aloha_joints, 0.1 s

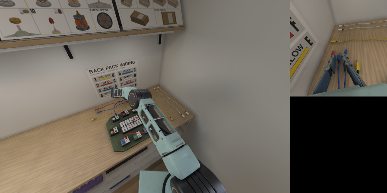R joints -28 77 21 49 -84 69 -64, 740 246 34, 62 -52 -59, -64 -77 0, 21. Torso joints 381. Head 2 42. Camera 4 139 684, 74 3 -67, 4 -100 0
[-0.484, 1.348, 0.359, 0.854, -1.465, 1.197, -1.124, 0.15, 0.381, 0.041, 0.733]

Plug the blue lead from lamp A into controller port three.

[-0.486, 1.364, 0.352, 0.842, -1.472, 1.184, -1.120, 0.15, 0.381, 0.041, 0.731]
